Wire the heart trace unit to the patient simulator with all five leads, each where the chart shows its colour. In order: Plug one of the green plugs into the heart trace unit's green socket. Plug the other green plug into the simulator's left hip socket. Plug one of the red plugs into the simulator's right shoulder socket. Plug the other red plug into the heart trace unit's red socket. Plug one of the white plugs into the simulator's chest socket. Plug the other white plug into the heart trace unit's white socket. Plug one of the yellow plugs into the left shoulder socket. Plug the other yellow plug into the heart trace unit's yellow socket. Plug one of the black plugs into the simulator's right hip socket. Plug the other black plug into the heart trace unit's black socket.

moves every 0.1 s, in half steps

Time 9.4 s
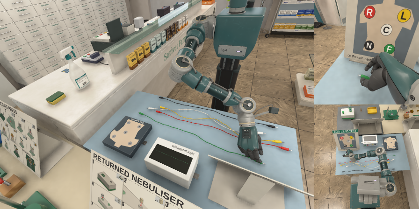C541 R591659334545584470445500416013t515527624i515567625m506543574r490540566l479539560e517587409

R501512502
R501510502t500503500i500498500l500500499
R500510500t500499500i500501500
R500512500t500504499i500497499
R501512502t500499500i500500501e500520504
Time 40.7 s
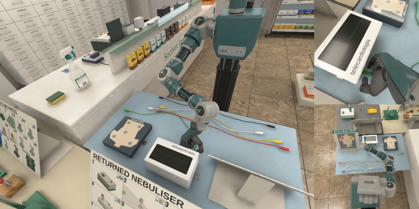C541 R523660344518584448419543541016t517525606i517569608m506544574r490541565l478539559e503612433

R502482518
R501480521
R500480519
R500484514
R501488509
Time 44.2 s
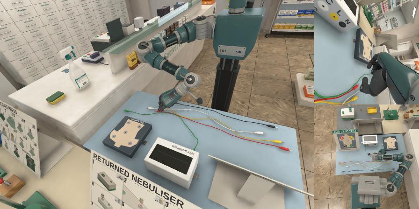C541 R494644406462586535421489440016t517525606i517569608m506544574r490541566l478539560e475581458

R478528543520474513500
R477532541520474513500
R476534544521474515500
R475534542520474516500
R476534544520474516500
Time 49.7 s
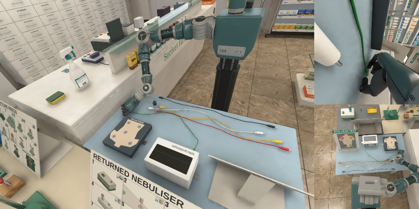C541 R426668434427561530462501407017t517525606i517569608m506544574r490541566l478539560e473577500

hold
Ri499501500
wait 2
Rt500502500i500498500
R501500502t500503499i500498499r500500499
Rt501506498i501495498m500500498r500500497l501500498
Rt501508497i501492497m500500497
Rt501504499i501496499m500500497r500500497l501500497
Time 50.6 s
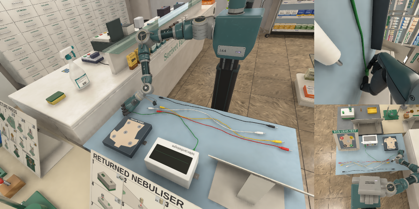C541 R426668434427561530462501407009t517530605i518564606m506544572r490541564l479539558e473577500

Rm500500497r500500497
Rt500501501i500499501m500500497r500500497l501500497
Rm500500497r500500497
Rt500502500i500498500m500500497r500500497l500500498
Rt500502500i500497500m500500497l500500498
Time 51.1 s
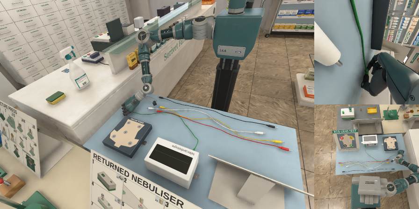C541 R426668434427561530462501407004t517533605i518562606m506544567r490540560l479539554e473577500

Rm500500497r500501498l500501498
Rt500502500i500498500m500501498
Rt500502500i500498500m500501498r500501499l500501499
Rr500501499l500501499
Rt501502500i500498500
Rt501503499i501497499r499501499l500501499
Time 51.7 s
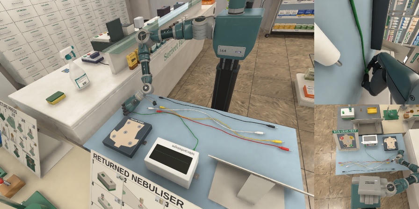C541 R426668434427561530462501407002t517535605i518559607m506545563r490542557l479541552e473577500

Rt501506497i501494497
R502496503t502510495i502491495
R504492502t502512494i502489494
R503486501t501511495i502490495r500501499
R504480500t500506497i501494497m500500499
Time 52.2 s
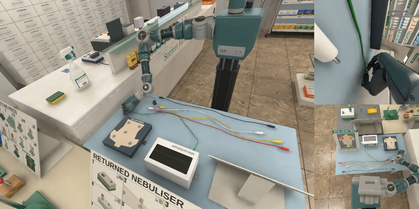C541 R426667434427561530462501407001t518536606i519559607m506545563r490543556l478542551e473577501

R503478501t500504498i501495498
R503476501
R502476499t500506497i500494497
R502474499
R503472501
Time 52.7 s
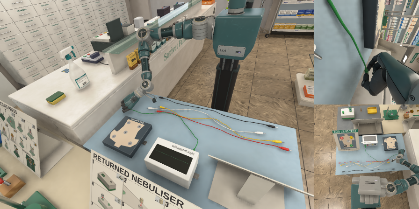C541 R427662434427561530462501407001t518536606i518559607m506545562r490543556l478542551e474575504

R503470501
R503468501
R501474502
R503484501
hold
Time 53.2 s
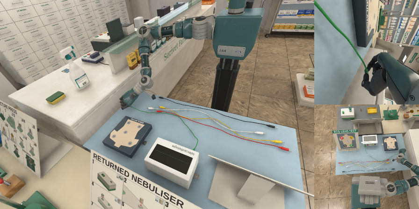C541 R427656434427561530462501407001t518536606i518559607m506545562r490543556l478542551e475573508

hold
hold
R502492496497500495500
R503482493494502490500
R504470488488502481500
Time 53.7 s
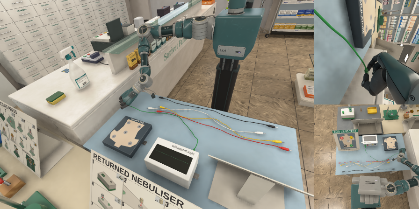C541 R427654433430566529462500408001t518536606i518559607m506545562r490543556l478542551e475573509

R506464484487504475500
R504456481484504472500
R503458479483504470500
R503458479483502470500
R503460479484504472500
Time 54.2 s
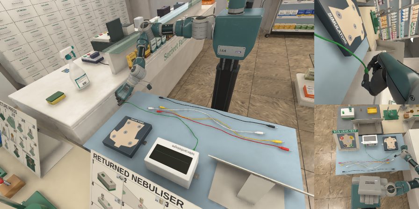C541 R428645428450584520459497409001t518536606i518559607m506545562r490543556l478542551e477570514

R506464480484504472500
R507468477484504472500
R507472474483504470500t500507497i501493497
R509476473483504470500
R510482472484502472500
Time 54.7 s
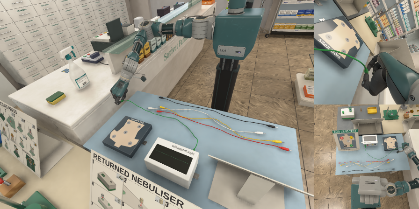C541 R430638421473596509454495411001t517536606i518559607m506545562r490543556l478542551e477568515

R509484470484502472500
R509486470486504471500
R509484470484504472500
R510484472484504472500
R510486472483504470500
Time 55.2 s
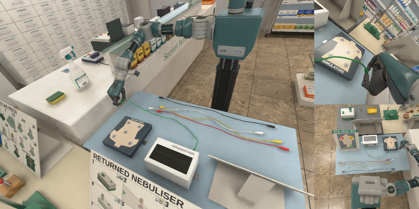C541 R433635413498600496451496413001t517536606i518559607m506545562r490543556l478542551e475568511

R512488471483504470500
R510492472484504472500
R512498474484504472500
R510504475484504472500e491498475
R511512476484504472500
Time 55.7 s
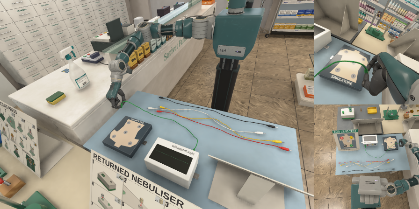C541 R435634405523596482447497415001t517536606i518559607m506545562r490543556l478542551e474568506

R515520479484504472500
R517530482483504470500
R517532482483504470500
R514534484484504472500
R513538487485504474500
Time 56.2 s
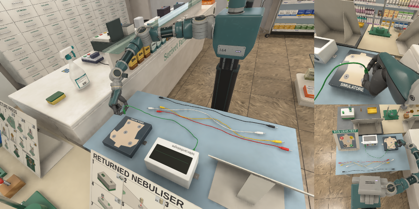C541 R439642400545584468444499417001t517536606i518558607m506545562r490543556l478542551e473573500

R511542491490502480500
R511544495492500488500
R508536497
R506528498
R502512499500502500500
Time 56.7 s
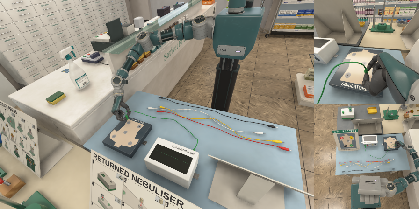C541 R441651398551578465443500418001t517536606i518558607m506545562r490543556l478542551e473580496

R503504501
R503498501
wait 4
R504496500
hold
hold
hold
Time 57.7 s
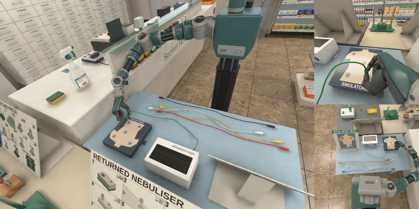C541 R441652398551578464443500418001t517536606i518558607m506545562r490543556l478542551e473580496

R503500501e502514499
R503502501499500498500t501508497i501492496
R504506502498500497500
R503508501496500498500
R503510501495500496500e503524498
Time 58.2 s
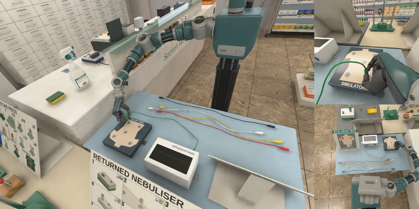C541 R441653398552577463443499418000t517536606i518559608m506545562r490543556l478542551e473582496

R501508502495500496500
R502506503496500498500
R503502501497500499500
hold
hold
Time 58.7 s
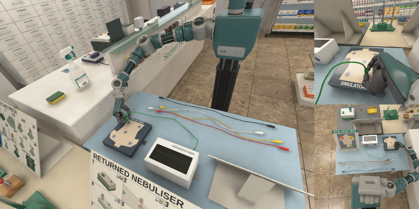C541 R441655398554575461443498418000t517536606i518559608m506545562r490543556l478542551e474586496

R502498503
hold
hold
hold
Rt501508495i502491495
R503500501e503514498
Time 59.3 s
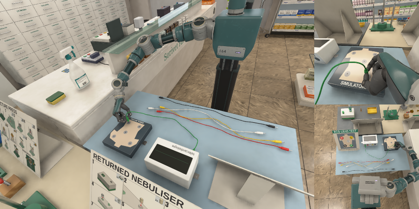C541 R441655398554575461443499418000t517536606i518558608m506545562r490543556l478542551e474585496

R503502501
R503504501
R502502499
R504502500e504516495
R504502500
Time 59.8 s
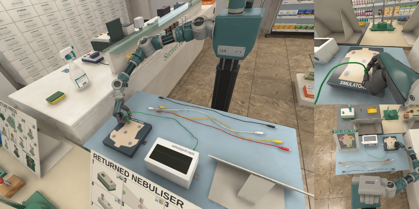C541 R441656398554575461443498418000t517536606i519558608m506545562r490543556l478542551e474588496

R504504502
R503504501
R503504501e503516498
R503504501t502511495i502490494
Rt502513494i502488493
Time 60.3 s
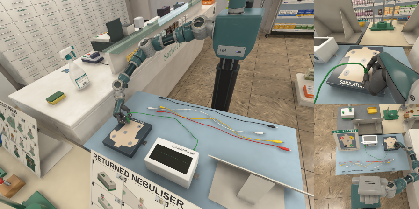C541 R440657398554575461443498418000t518536606i520558607m506545562r490543556l478542551e475590496

R503504501t502514492i502486491
Rt502516491i502484490
Rt502518489i503483489
R503502501t502519488i503482488
hold
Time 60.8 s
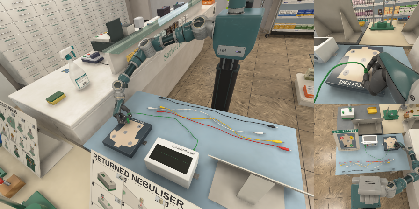C541 R440657398554575461443498418000t518536606i519558607m506545562r490543556l478542551e475591496

R506504501
R506504501
hold
R504506500
hold
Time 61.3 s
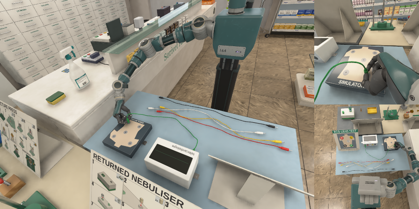C541 R440658398554575461443498418000t518536606i519558607m506545562r490543556l478542551e475591496

R506508501
hold
R504508502
R504510502
R506510501
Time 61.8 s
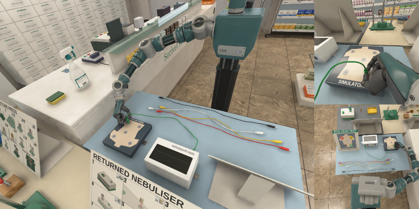C541 R440658398553575461443498418000t518536606i519558607m506545562r490543556l478542551e475591496

R507510503
R507510503
hold
R507512503
hold
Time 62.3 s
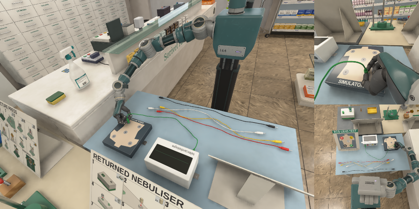C541 R440658398553575461443498418000t518536606i519558607m506545562r490543556l478542551e475591496

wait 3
R506504501
R506502501
R506500501
hold
R506498501
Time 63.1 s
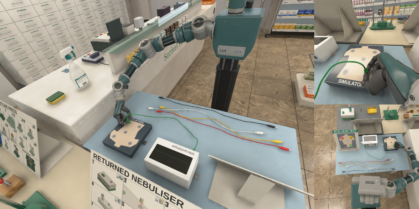C541 R440659398554575461443498418000t518536606i519558607m506545562r490543556l478542551e475592496

R504496502
hold
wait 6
Rt501510495i502490495
Rt500499500i500499500
Ri500501500
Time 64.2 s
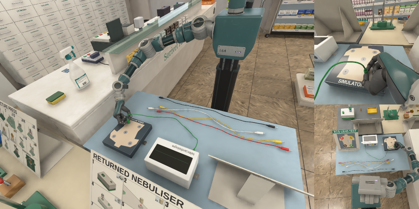C541 R440659398554575461443499418000t518536607i519559608m506545562r490543556l478542551e475591496

Rt500498500i499502500
Rt500498500i500502500
Rt500497500i500503500
Rt500494500i499506499m500499504r500498503l500498502
Ri499504500m500499506r500497504l501497503
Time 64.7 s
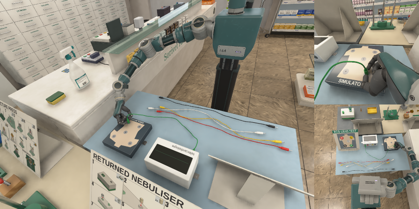C541 R440659399554575461443499418008t518531607i518565607m506544565r490542558l478540552e475591496

Rm500500507r500500505l501498505
Rm500500506r500500503
Rt500499500m500500505r500500502
Rm500500504r500500502l500500502
R503496501m500500502r500500502
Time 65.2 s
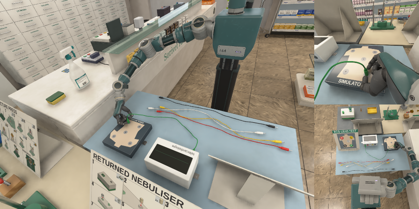C541 R440659398554575461443499418011t518528607i517566608m506544573r490541563l479539557e475591496

R499492503m500500501r500500502l500500502
R497488507r500500502l500500502
R494484509r500500502
R492482510
R490480511r500499501
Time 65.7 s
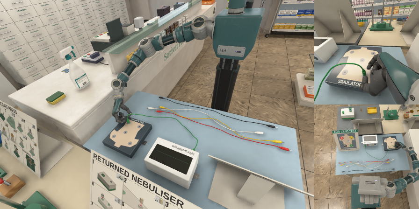C541 R439656400554575461443499418011t518528607i517566608m506544574r490541565l479539559e475590497

R492482510
R494484506
R498490504
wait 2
R503498501
hold
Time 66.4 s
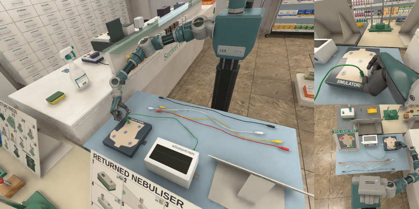C541 R437653401554575461443499418011t518528607i517566608m506544574r490540566l479539559e475589498

R504496502
R506490510502498506500
R509484521505498511500
R513474535507496519500
R516470544512496526500
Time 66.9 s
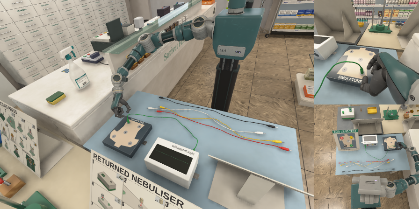C541 R438650406547581465445496417011t518528607i517566608m506544574r490540566l479539559e475585503

R521472544512494530500
R524480534513494532500
R528490525515492531500
R531494518515492531500
R533498514513494532500
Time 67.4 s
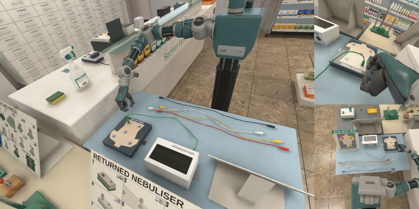C541 R443647414524595478451493413011t518528607i517566608m506544574r490540566l479539559e477575514

R535500513514494534500
R535500513514492534500
R535500513515492531500
R535502513513494532500
R535502513514494534500
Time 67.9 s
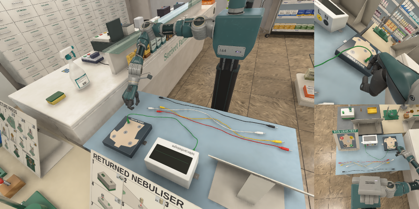C541 R450648418497600491458491410011t518528607i517566608m506544574r490540566l479539559e479571519

R533502514514494534500
R533502514514494534500
R533504514513494532500
R535506513513492532500
R533506514514492534500
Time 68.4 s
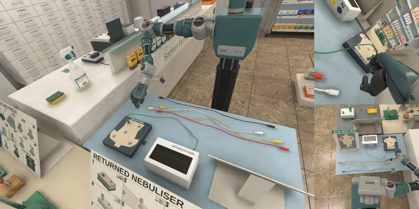C541 R457649422470595502466491406011t518528607i517566608m506544574r490540566l479539559e479571520

R535508513516494532500
R538512511515494531500
R541516509513494532500
R544524510514492534500
R548528508514494534500
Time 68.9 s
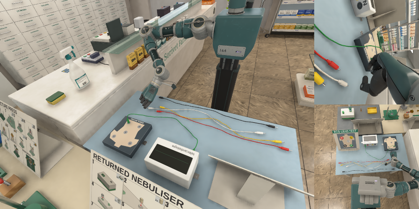C541 R466653425444582511474495404011t518528607i517566608m506544574r490540566l479539559e478576516

R550532504514494534500
R552534503513494532500
R552536503515494531500
R549536502514494529500
R533534500507496519500e503542465
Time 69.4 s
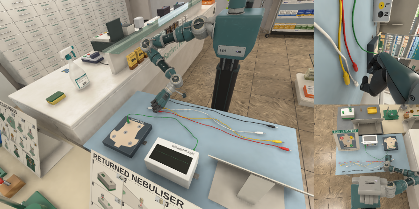C541 R477661425424563516480500402011t518528607i517566608m506544574r490540566l479539559e477591505

R514528500
R502516499
hold
hold
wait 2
R503502501
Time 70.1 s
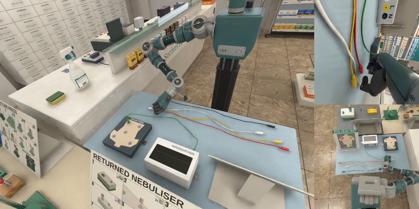C541 R477664425423562516480500402011t518528607i517566608m506544574r490540566l479539559e478594502

R501504502
R501506502
R501506502
R502508503501500502500
R502510503
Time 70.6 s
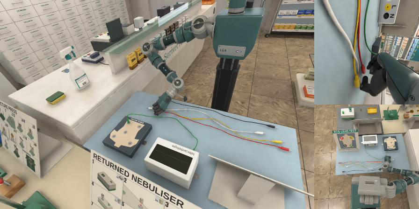C541 R477666426423562516480500402011t518528607i517566608m506544574r490540566l479539559e478595502

R504508502
R507504500
R509502499
R511500498
R511500498
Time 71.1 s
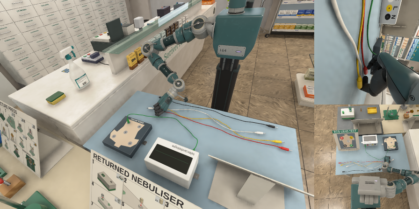C541 R478667425423561516480500402011t518528607i517566608m506544574r490540566l479539559e478596501

R511500498
R511500498
R511500498
R509498499
R506500501
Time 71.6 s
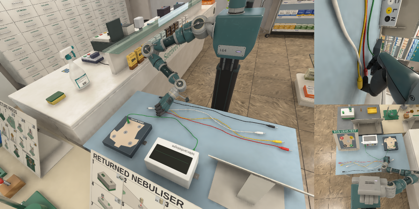C541 R480667425423562516480500402011t517528607i517566608m506544574r490540566l479539559e478598500

R503500501500500500500
hold
R502500499
R503502501
R503502501
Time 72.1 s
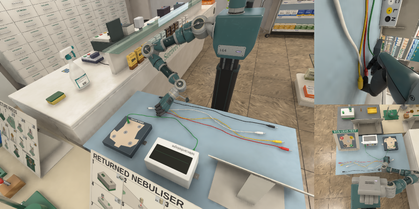C541 R480668425423562516480500402011t517528606i517566608m506544574r490540566l479539559e478598500

R503502501
R503504501
hold
Rt502500500
R503498501
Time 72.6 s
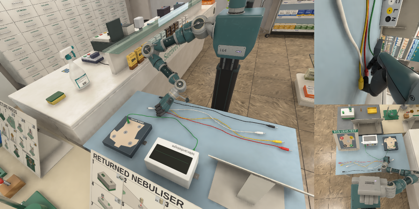C541 R480668425423562516480500402011t516528606i517566608m506544574r490540566l479539559e478598500

hold
Rt503500500
hold
hold
hold
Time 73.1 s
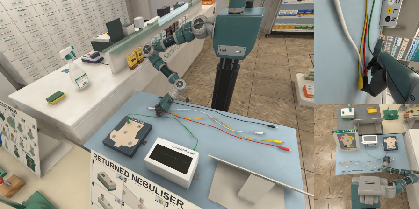C541 R480668425423562516480501402011t517528606i517566608m506544574r490540566l479539559e478598500

hold
hold
hold
Rt501501500i500499500
R502502503
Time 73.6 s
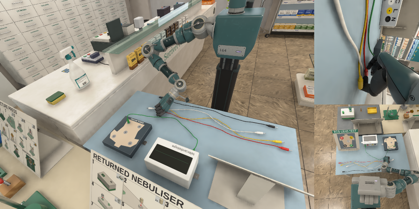C541 R480668425423562516480501402011t517529606i517565608m506544574r490540566l479539559e478598500

Rt501505500i501495500
Ri501495500
R503500501t501504500i501495500
Ri500495500
Ri500495500
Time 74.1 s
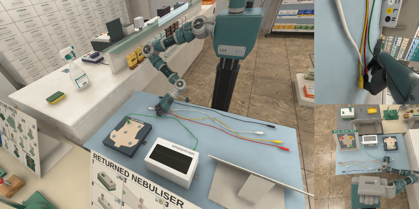C541 R480668425423562516480500402003t517534606i518559608m506544574r490540566l479539559e478598500

Rt500502500i500495500
Rt501500500i500499500
Rt501503498i501496497r500500499
Rt501507496i502492495m500500497r500500497l501500498
Rt501509495i502490494
